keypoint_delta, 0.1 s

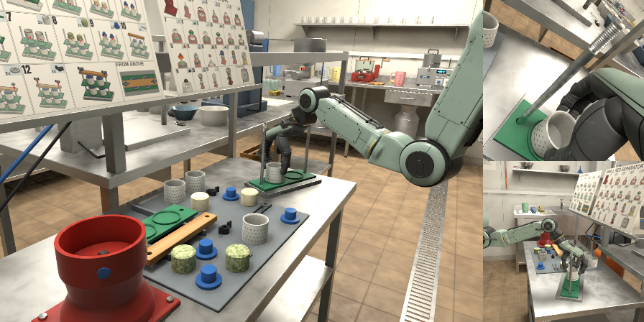R 122 366 1068, 2 100 2, -60 -1 80, 52, tips 20 19 148, 31 90 150, 8 91 150, -13 51 68. Base. Camera 442, 1 31 95, 100 -4 0

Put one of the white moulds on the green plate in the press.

R500504499492500512509500488t501513498i499494499m500493499r500500500
